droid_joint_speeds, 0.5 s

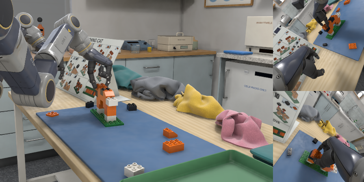R joints -55 54 3 64 -35 -95 49, 491 182 117, 1 0 -100, 99 -12 1, 15, tips 15 26 125, 15 68 126, 7 45 62, -10 43 56, -22 42 51. L joints 70 34 -24 107 57 -114 -43, 378 391 122, 0 -1 -100, -86 51 -1, 25, tips 15 -19 124, 15 -75 125, 6 -44 74, -10 -40 66, -21 -39 59. Torso joints 535. Base. Camera 44 -829 338, 50 84 -22, 86 -51 2

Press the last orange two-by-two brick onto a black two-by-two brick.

[0.00, 0.00, 0.00, 0.00, 0.00, 0.00, 0.00, 0.76, -0.002, -0.031, 0.004, -0.003, 0.030, 0.004, 0.000, 0.000, 0.000, 0.000, 0.000, 0.000, 0.000, 0.000, 0.000, 0.00, 0.00, 0.00, 0.00, 0.00, 0.00, 0.00, 0.74, 0.000, 0.000, 0.000, 0.000, 0.000, 0.000, 0.000, 0.000, 0.000, 0.000, 0.000, 0.000, 0.000, 0.000, 0.000, 0.000, 0.000, 0.000, 0.000]
